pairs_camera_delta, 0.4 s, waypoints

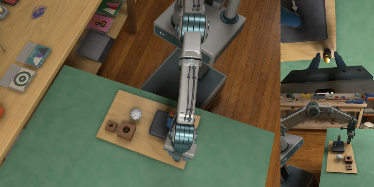R 145 237 1150, 3 49 87, 93 30 -20, 47. Camera 1172, -3 -49 -87

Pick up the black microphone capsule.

position x=+1 y=+7 z=+12 rotation rx=-0.2 ry=+0.0 rz=+0.0
